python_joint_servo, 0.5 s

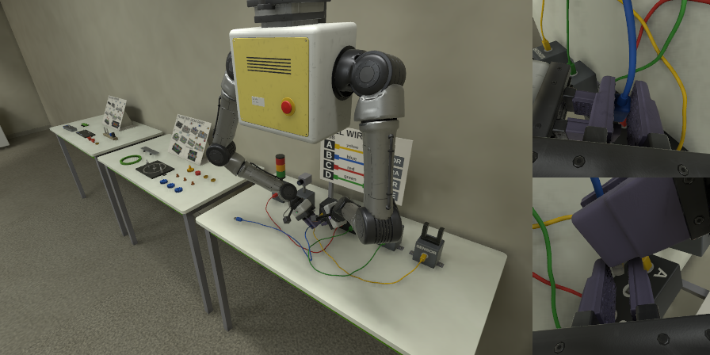R joints -13 15 -43 89 39 -34 35, 216 16 102, 19 68 -71, 19 68 70, 16. L joints -8 29 -60 91 51 -21 20, 171 33 101, 13 -73 -67, 15 68 -71, 15. Torso joints 737. Base. Camera -674 -573 876, 61 64 -47, 70 -72 -6
right.servo_j([-0.234, 0.254, -0.758, 1.545, 0.689, -0.599, 0.611])
right.gripper.move(0.016)
left.servo_j([-0.140, 0.512, -1.046, 1.596, 0.888, -0.371, 0.345])
left.gripper.move(0.015)
torso.move(0.737)
base.move(0.000, 0.000, 0.000)

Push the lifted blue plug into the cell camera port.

right.servo_j([-0.239, 0.265, -0.752, 1.566, 0.689, -0.610, 0.617])
right.gripper.move(0.026)
left.servo_j([-0.148, 0.512, -1.034, 1.602, 0.871, -0.383, 0.354])
left.gripper.move(0.000)
